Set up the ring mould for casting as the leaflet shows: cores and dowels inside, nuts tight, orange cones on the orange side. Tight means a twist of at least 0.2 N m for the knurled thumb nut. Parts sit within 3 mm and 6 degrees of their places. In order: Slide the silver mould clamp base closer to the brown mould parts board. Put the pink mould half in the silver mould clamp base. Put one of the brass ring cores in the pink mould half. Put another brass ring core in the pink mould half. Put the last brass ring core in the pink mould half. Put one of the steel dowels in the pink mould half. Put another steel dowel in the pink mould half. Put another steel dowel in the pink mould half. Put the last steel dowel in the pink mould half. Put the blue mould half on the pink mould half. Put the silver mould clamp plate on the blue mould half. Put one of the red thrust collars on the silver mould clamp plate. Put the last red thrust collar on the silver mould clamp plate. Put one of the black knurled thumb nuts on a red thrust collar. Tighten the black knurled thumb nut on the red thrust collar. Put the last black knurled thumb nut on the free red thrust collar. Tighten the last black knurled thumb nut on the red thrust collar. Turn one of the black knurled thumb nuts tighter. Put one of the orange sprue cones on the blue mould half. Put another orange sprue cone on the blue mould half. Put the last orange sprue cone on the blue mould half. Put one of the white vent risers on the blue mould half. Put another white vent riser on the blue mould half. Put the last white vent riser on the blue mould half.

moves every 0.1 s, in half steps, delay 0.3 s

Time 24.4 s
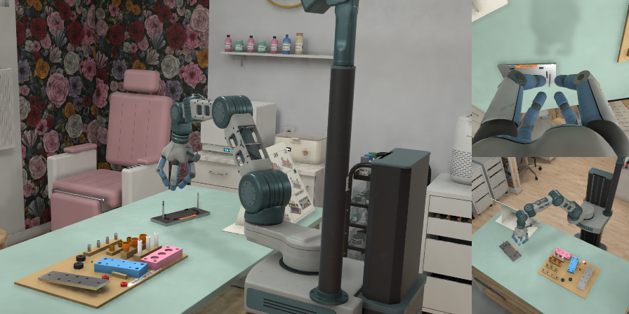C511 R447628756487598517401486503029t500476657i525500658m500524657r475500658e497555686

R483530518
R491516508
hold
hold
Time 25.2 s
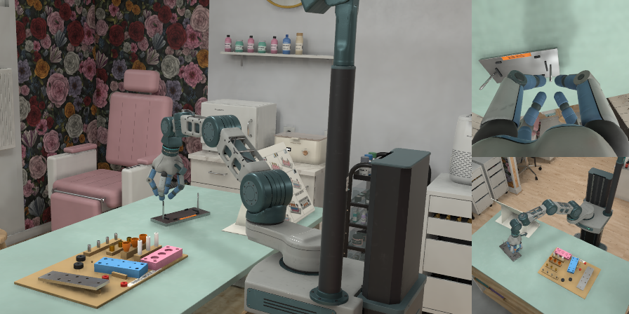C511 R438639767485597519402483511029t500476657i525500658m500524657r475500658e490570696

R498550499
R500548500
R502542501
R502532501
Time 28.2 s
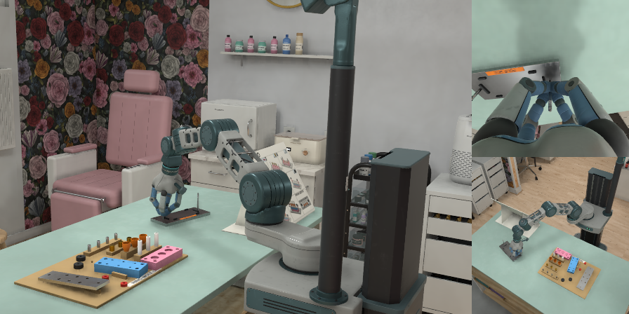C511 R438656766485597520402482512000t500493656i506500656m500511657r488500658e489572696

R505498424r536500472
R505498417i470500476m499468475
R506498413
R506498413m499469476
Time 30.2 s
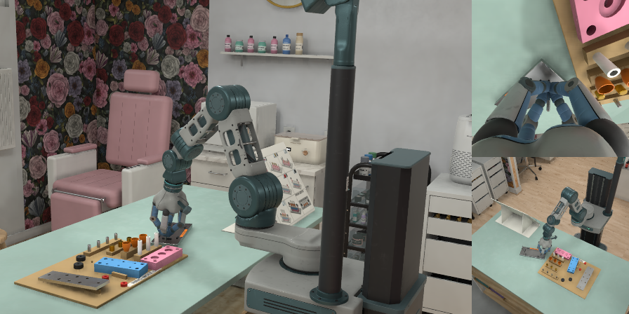C511 R446656709485597521402482512000t500491657i506500655m500508656r487500658e495544658

R501500498500500500500r538499471
Rr538499471
Rr538499470
Rm500469476r538499470
R500500500r538499470
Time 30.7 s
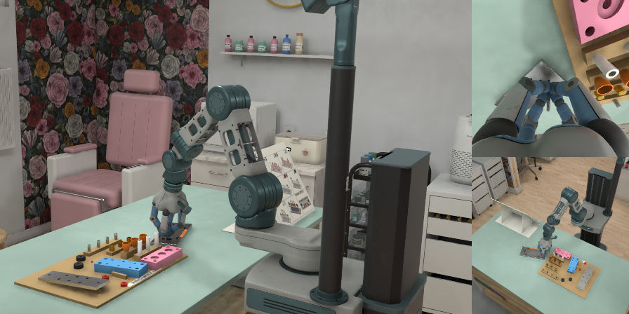C511 R446656709485597521402482512000t500492657i505500655m500508656r487500658e495544658

Rr538499470
Rm500469475r538499470
Rr538499470
Rt500523485i472500478m500470477r537499472
Rt500511494i485500491m500485491r519499489
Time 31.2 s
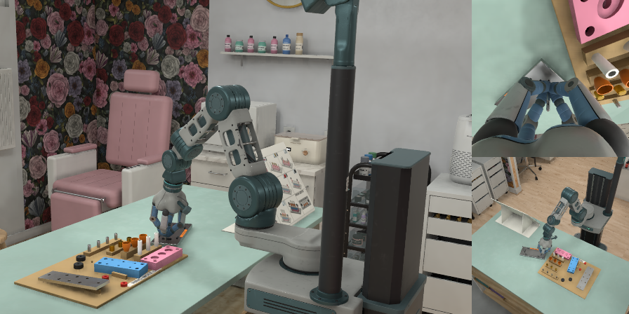C511 R446656709485597521402482512000t500491657i505500655m500508656r487500658e495544659

Rt500499500i501500500m500501500r499500500
Rt500498500i503500500m500502500r498500500
Rt500496500i505500500m500504500r496500500
Rt500489500i512500501m500511500r490500499
Rt500486500i515500502m500515500r490500499
Rt500490500m500511501r494500499
Rt500496500i508500501
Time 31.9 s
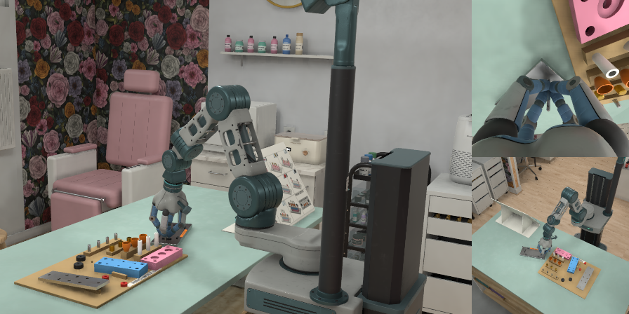C511 R446656709485597521402482512006t500487657i509500655m500512657r483500659e495544659

R499500497
hold
R498488495
R496472492498498499500
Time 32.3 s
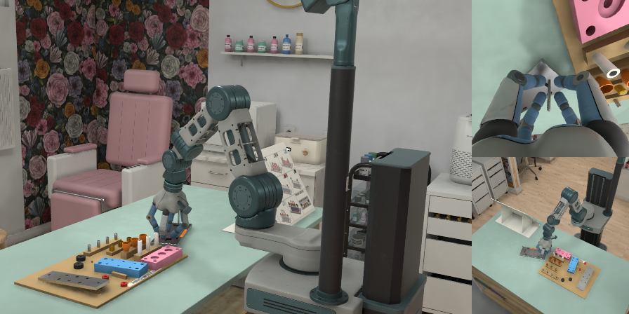C511 R446656709485597521402482512030t500475657i523500657m500524657r475500658e495544659

R496456492
R499444496
R501442498
R502450501
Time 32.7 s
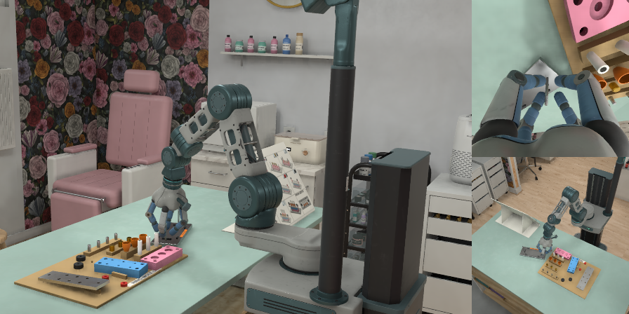C511 R446653708485597520402482511030t500475657i524500657m500524658r475500658e496543657

R501468503
R501486503
hold
hold
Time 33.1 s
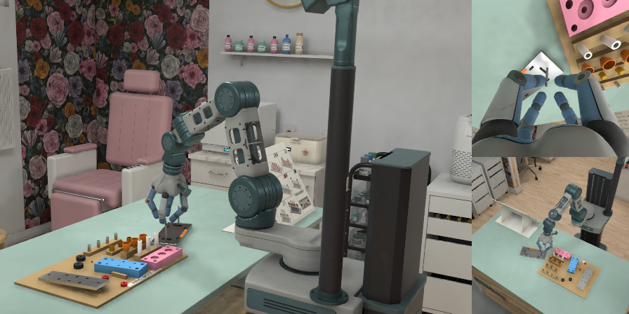C511 R446641707485597520402482511030t500475657i524500657m500524658r475500658e501540652

R500500481500498500500t500493500i508500500m500508500r493500500
R501498460499494497500t500481500i520500500m500520500r481500500
R502494439496488492500t500472500i529500500m500529500r472500500
R502492427493480489500
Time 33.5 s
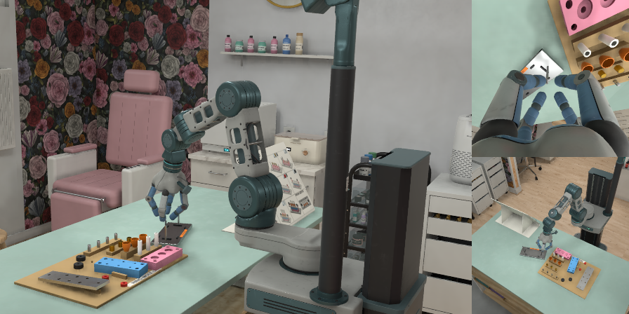C511 R446640708485597520402482511030t500475657i524500657m500524658r475500658e502540652

R503494412488472485500i513500500
R505498400485466482500
R501506397485464482500
R498516402486468485500
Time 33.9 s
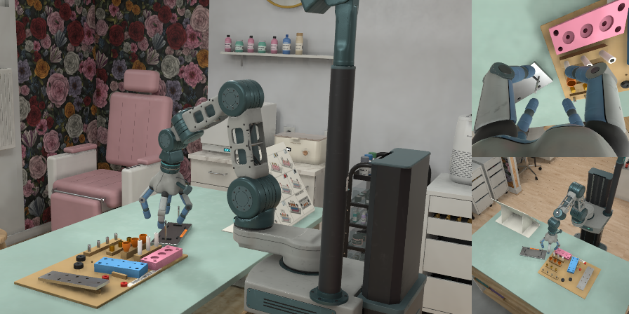C511 R446639693488598515401488500085t500448657i552500657m500552658r449500658e504539646

R499528422489474490500
R500536443490482492500
R501536466493490496500
R500532483
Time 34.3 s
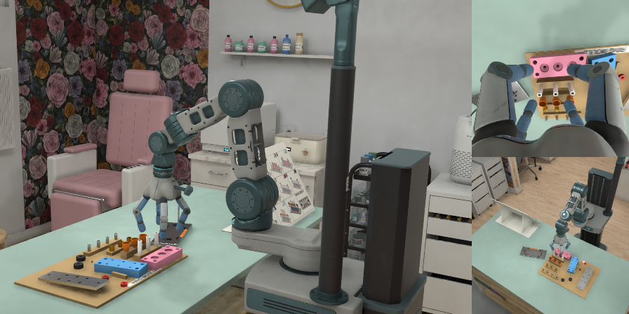C511 R447641672497600503403498477089t500446657i554500658m500555658r446500658e504539640

R500518494
R501506498
hold
hold
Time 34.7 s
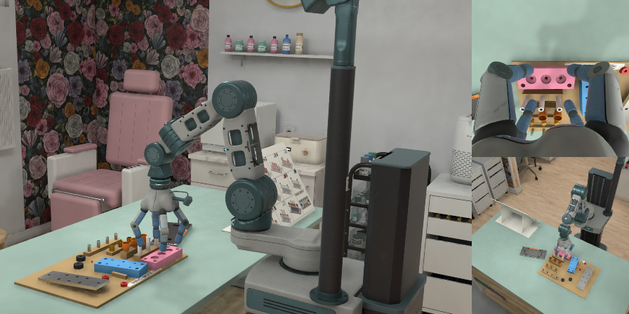C511 R447648665500600500404500471090t500446657i554500658m500555658r446500658e499539640

R500510500
R502524501
R503530499
R501528498
R500522500
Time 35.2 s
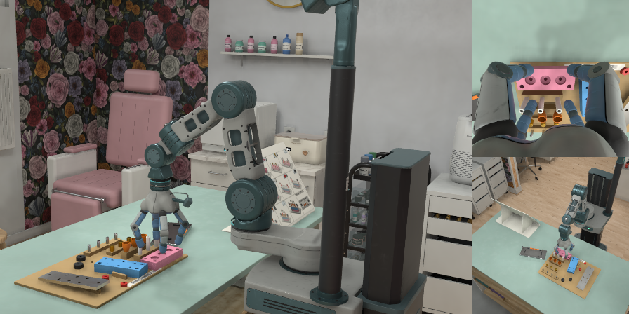C511 R447649665500600500404500471090t500446657i554500658m500555658r446500658e499539641

R502516501
R508508496
R515504493
R520500490
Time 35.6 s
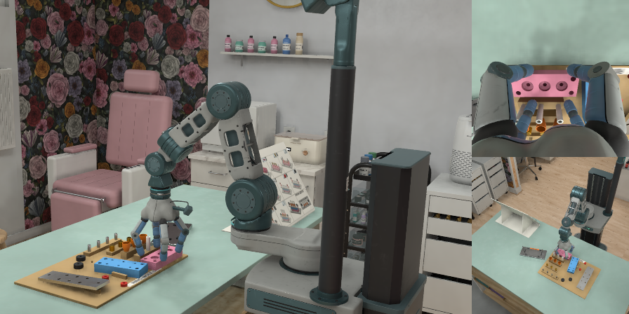C511 R447655665500600499404500471090t500446657i554500658m500555658r446500658e495541642

R521500488
R515500493
R506498496m500499500
R501488498
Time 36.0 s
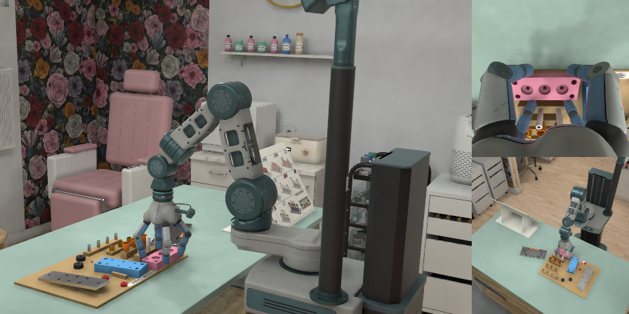C511 R449656664499600500404499471090t500446657i554500658m500555658r445500658e497540642

R501478498r502500499
R500470500
R499472502r500500499
R499482502r499500500
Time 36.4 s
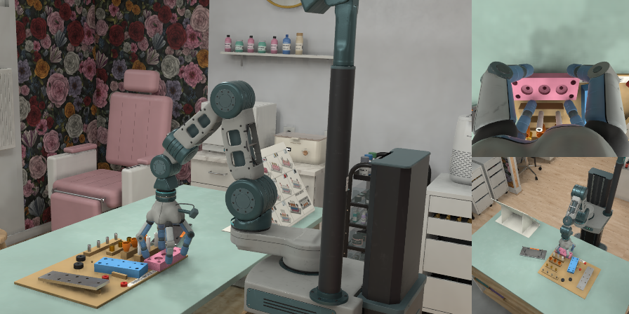C511 R451655663500600500404500471090t500446657i554500658m500555658r445500658e499539640

hold
hold
hold
R499486502500516500500t500493500i507500500m500507500r493500500
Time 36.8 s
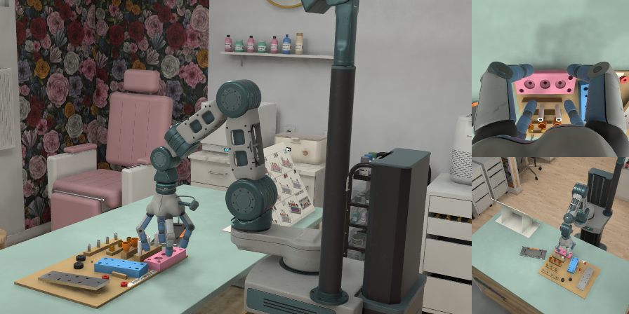C511 R451650663500600500404500471089t500446657i554500658m500554658r446500657e502539639

R497474501500536500500
R498472499500558500500i506500500
R498478499500572500500t500498500
R498482499500580500500
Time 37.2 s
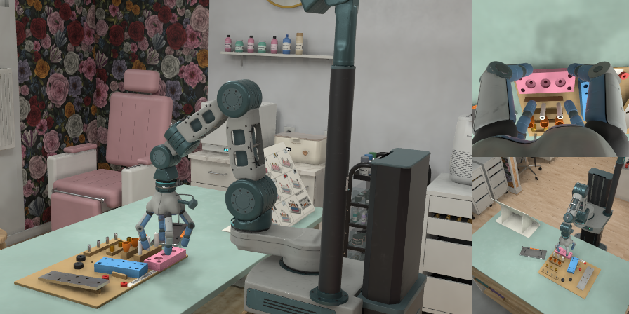C511 R451648663500600500402500479096t500442657i557500658m500557658r442500657e503539638

R496486499500582500500
R496490499498582499500
R494496500498580499500
R496506501500580500500
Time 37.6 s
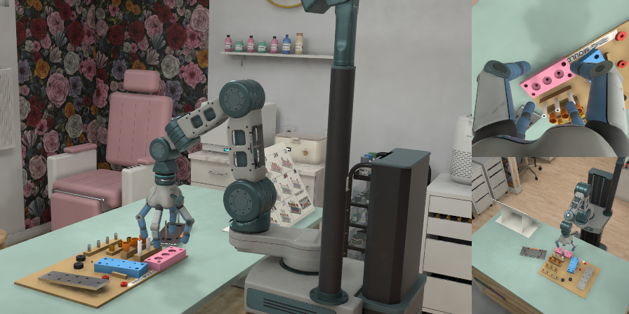C511 R451644663499600500403499524103t500439657i561500658m500561658r439500657e504538635

R497516501500580500500
R497526501500570500500
R497532503500556500500
R498534499500532500500
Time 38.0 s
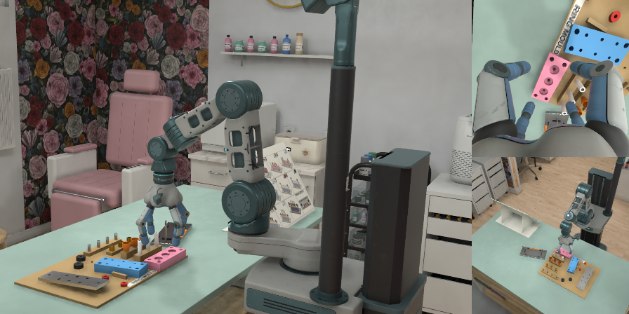C511 R450643663499600500440500580103t500439657i561500658m500561658r439500657e502538632

R499530497
R500518500
hold
hold
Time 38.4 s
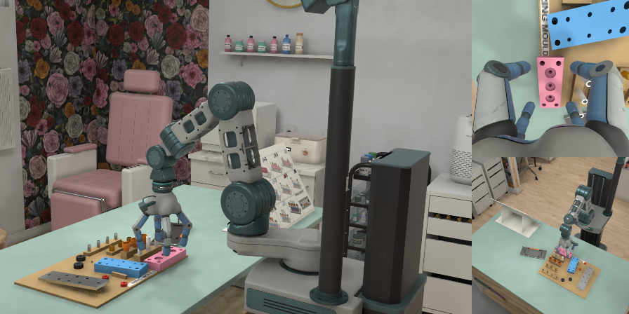C511 R449650663500600500470500595103t500439657i561500658m500561658r439500657e497539633

hold
R502512501
R502526501
R500532500500502500500
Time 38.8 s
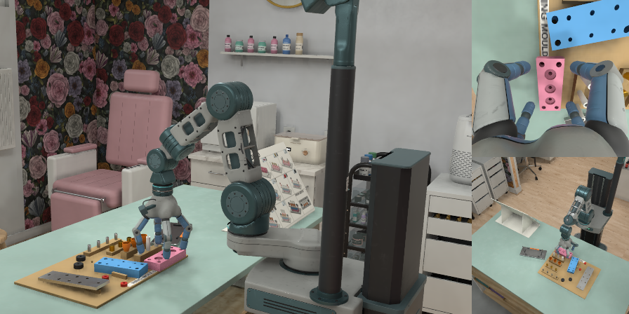C511 R449652663499600500470500595103t500439657i561500658m500561658r439500657e496540634

R501530498
R503524499
R502516501
R499508502
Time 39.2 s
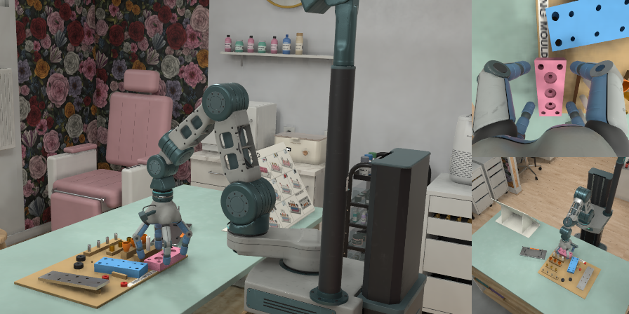C511 R449657663500600500470500596103t500439657i561500658m500561658r439500657e493541635

hold
R500500500
hold
hold
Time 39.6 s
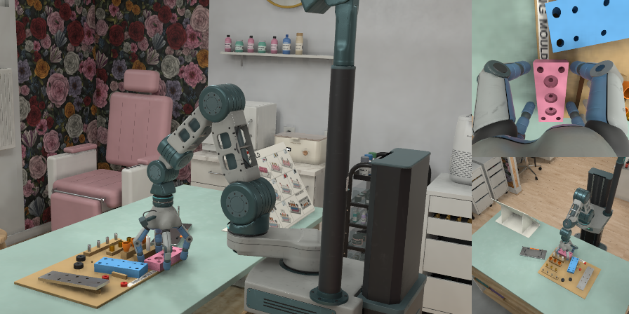C511 R449660663499600500470500596103t500439657i561500658m500561658r439500657e491542637

Rt500505500i495500500m500495500r506500500
hold
Rt500505500i495500500m500495500
Rt500505500i495500500m500495500r505500500
Rt500505500i495500500m500495500r505500500
Rt500505500i495500500m500495500r505500500
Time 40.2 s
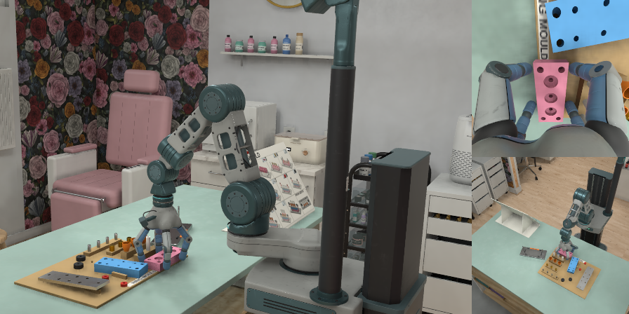C511 R449660663499600500470500596095t500443657i557500658m500557658r443500657e491542637

Rt500505500i495500500m500495500r505500500
Rt500505500i495500500m500499500r505500500
Rt500499500i500500499r500500501
Rt500505499i491500498m500491498r508500499
Rt500511497i482500496m500481496r516500496
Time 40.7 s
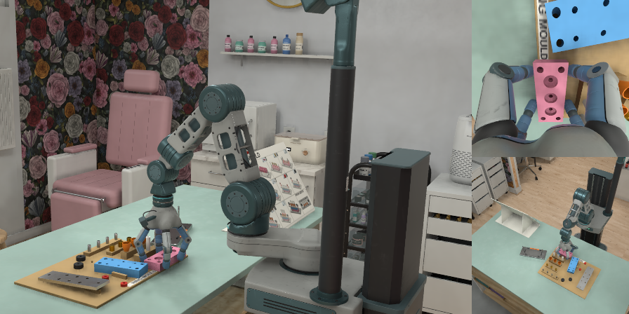C511 R449660663499600500470500596085t500449657i553500658m500553658r448500657e491542637

Rt500516496i476500494m500475494r523500494
Ri477500495m500477495
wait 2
R501484503
R501468504
R501452511500498500500
R500442519
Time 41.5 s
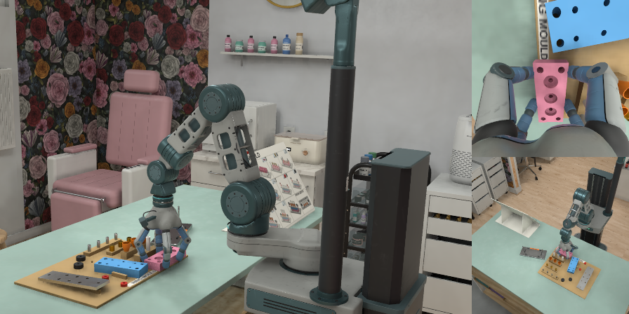C511 R449660663499600500470500596079t500452657i550500657m500550657r452500657e491542637

R499428534500496500500
R500418544500494500500
R498412556500490500500
R497412564501488498500
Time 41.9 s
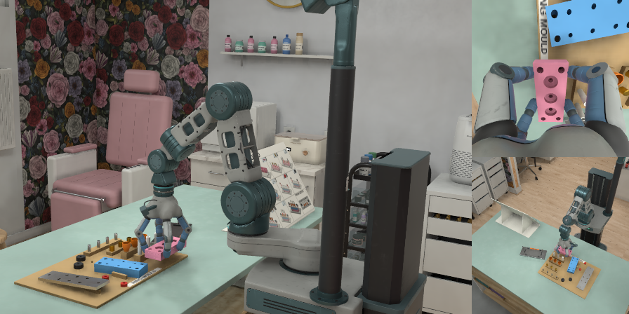C511 R450651666499600500470500595079t500452657i550500657m500550657r452500657e497540635

R498414573501488498500
R497418582500488500500
R500426587500486500500
R501436589500486500500
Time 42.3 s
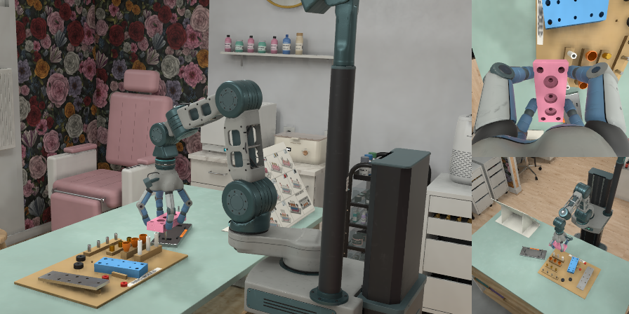C511 R449633677499600500463500593079t500452657i550500657m500550657r452500657e502539636

R499452595500486500500
R499470601500488500500
R500502604500488500500
R500534599502488501500
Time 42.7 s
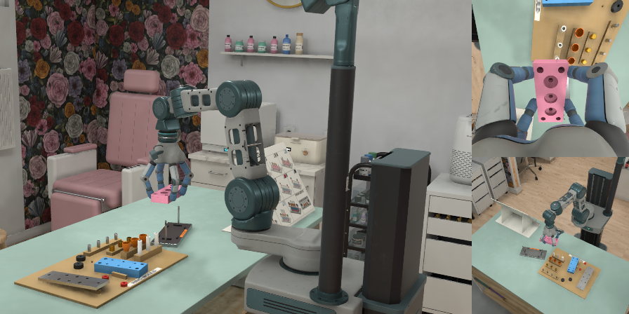C511 R449617695499600499454500589079t500452657i550500657m500550657r452500657e502539646

R500564580502488501500
R499586559502490501500
R498598537502492501500
R498600525
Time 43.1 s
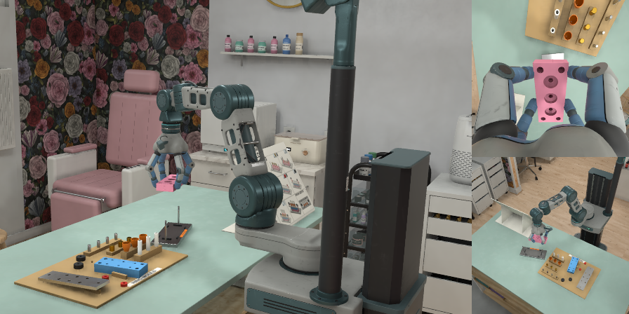C511 R450616716500600499446501584079t500452657i550500657m500550657r452500657e497544662

R499594515
R499586510502500501500
R501570504
R501556503
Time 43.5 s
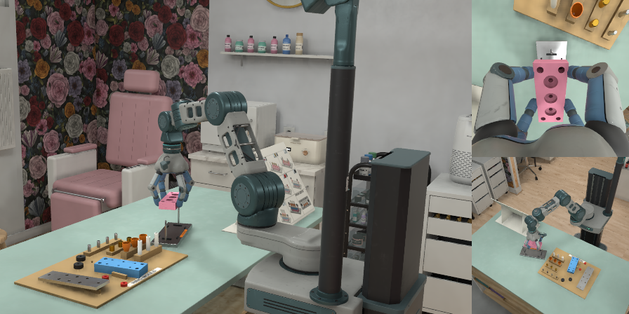C511 R449636726500600499441501581079t500452657i550500657m500550657r452500657e493550672

R502538501
R500526500
R500512500
hold
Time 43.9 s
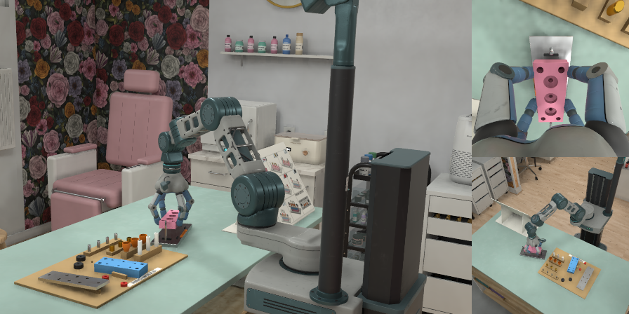C511 R449651728500600499441501581079t500452657i550500657m500550657r452500657e490554677

hold
R500498500
hold
R500500500
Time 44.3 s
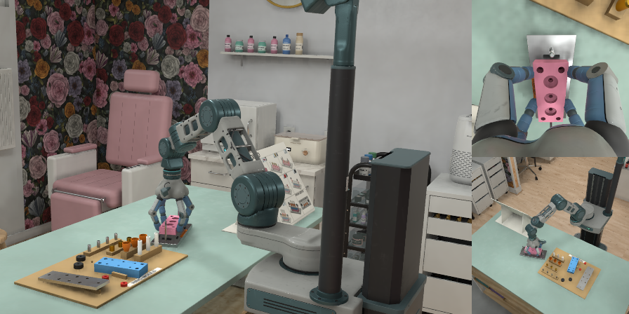C511 R449655728500600500441500581079t500452657i550500657m500550657r452500657e489555678

R500504500
R498506499
R500508500
R501508498
R501508498
R500508500
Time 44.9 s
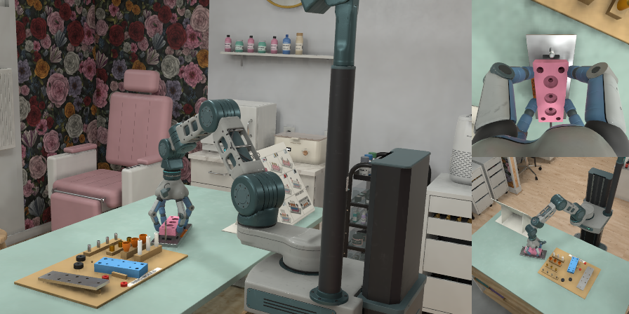C511 R449656728500600500441500581079t500452657i550500657m500550657r452500657e489556678

R500510500
R500508500
R500508500
Rt500512498m501477494
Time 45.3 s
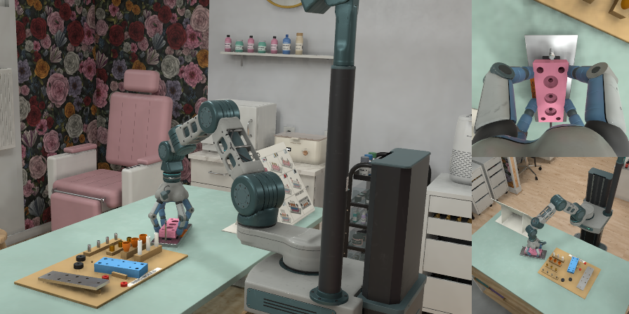C511 R449658728500600500441500581079t500452657i550500657m500550657r452500657e488556678

Rm501477494
Rm501477494
R500506500m501478494
R500500500503500503500m501478494
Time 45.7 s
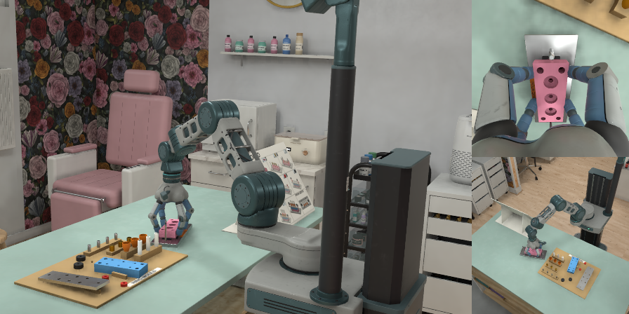C511 R449658728500600499441501581079t500452656i550500657m500550657r452500657e488557679

R500498500m501478494
R498498499m501478495
Rm501478495
R499498497m501478495
R501500498m501478495
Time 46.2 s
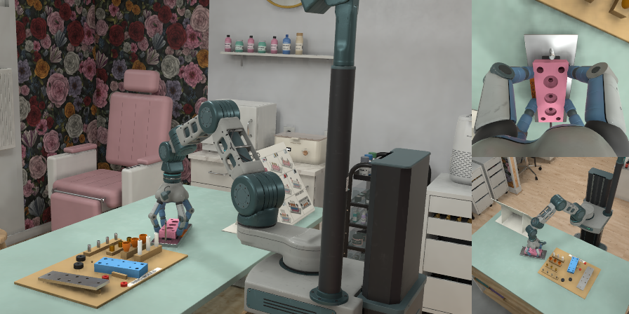C511 R449658728499600500441500581079t500452657i550500657m500550657r452500657e488556679

R503502499m502478495
R504502499m502478495
Rm502478495
R502500501m502478495
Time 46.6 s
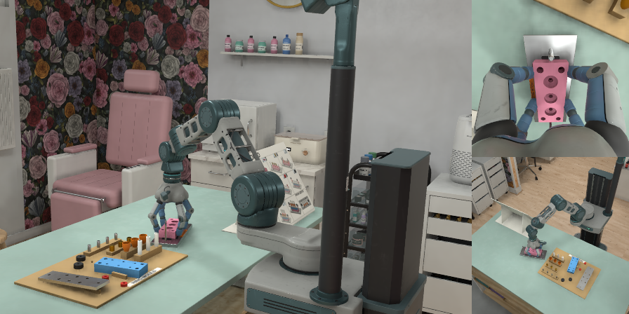C511 R449658728499600500441499581079t500452657i550500657m500550657r452500657e488556678

R501500503m502478495
R501500504m502478495
R497500503m502478495
R496500501m502478495
R496500499m502478495
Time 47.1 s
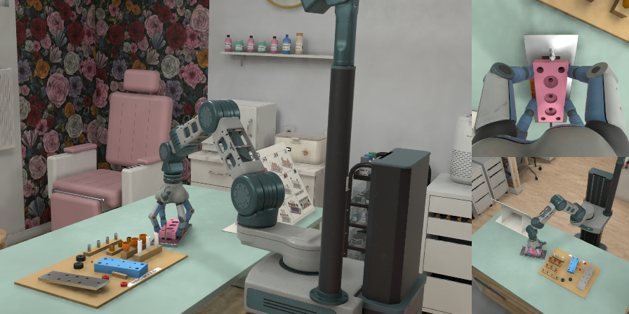C511 R449659728499600500441499581079t500452657i550500657m500550657r452500657e489556678

R498500495m502478495
R500500494m502478495
R502500494m502478495
Rm502478495
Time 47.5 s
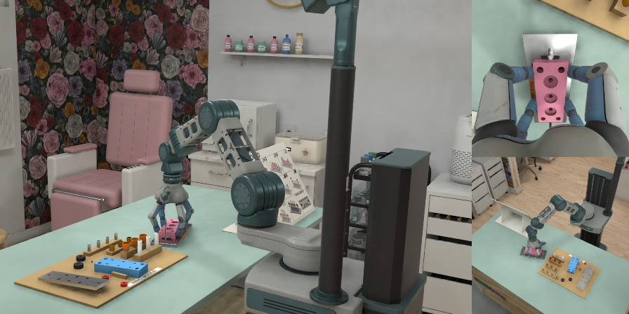C511 R449659728499600500441499581079t500452657i550500657m500550657r452500657e488557679

R505500498m502478495
R503502499m502478495
R500502500m502478495
Rm502478495
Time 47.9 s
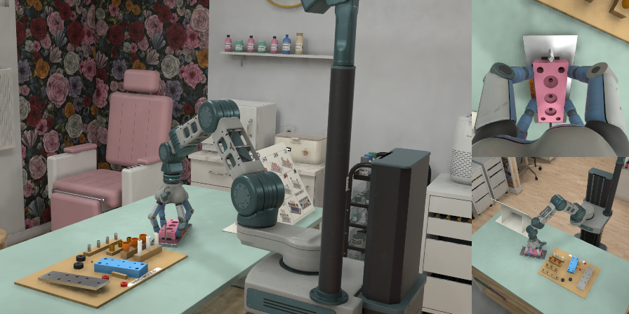C511 R449659727499600500441499581079t500452657i550500657m500550657r452500657e488556678

R500500500m502478495
Rm502478495
Rm502478495
Rm502478495
R500502500m502478495
R502504501m502478495
Rm502478495
Rm502478495
Rm502478495
Rm502478495
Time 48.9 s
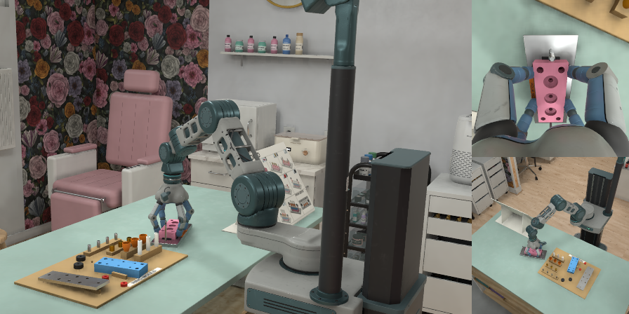C511 R449659728499600500441499581079t500452657i550500657m500550657r452500657e488556679

Rm502478495
R500498500500500500500m502478495r521501494
Rm502478495
Rm502478495
Rm502478495
R500500500t500511498i482500496m502481496r518500495
Rt500504500i492500499m501492499r508500499
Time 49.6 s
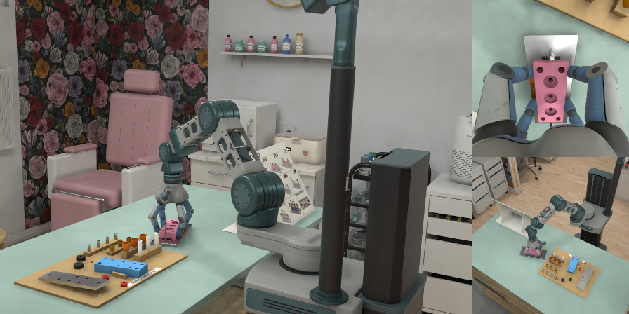C511 R449659728499600499441500581079t500452657i550500657m500550657r452500657e488557679

Rt500499500i501500500m500501500r499500500
Rt500497500i503500500m500503500r497500500
Rt500495500i504500500m500504500r496500500
Rt500491500i508500500m500508500r491500500
Rt500491500i509500500m500508500r490500500
Rt500495500i505500500m500504500r494500500
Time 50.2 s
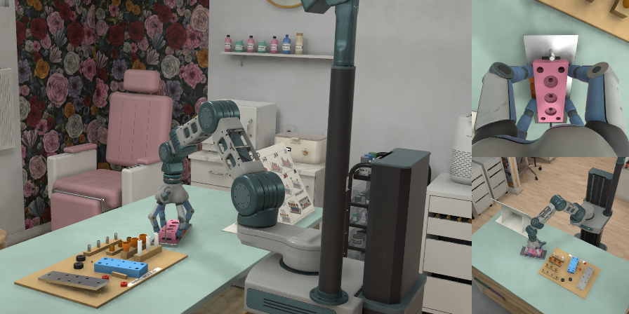C511 R449659728499600499441500581083t500450657i551500657m500552657r450500657e488557679

Rt500499500i501500500
R500490500
R501476498502500501500
R501466498
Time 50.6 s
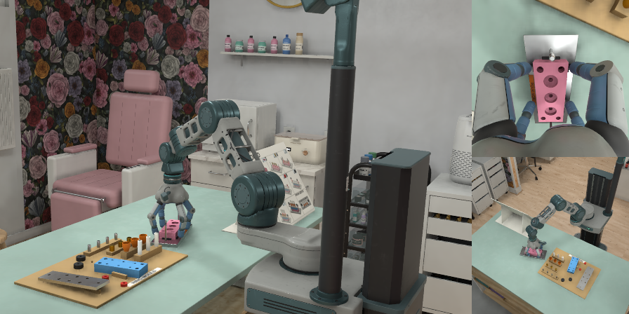C511 R449659728499600500441500581099t500441657i560500657m500559657r441500657e488557679

R501466498
R500478500
hold
R500498500
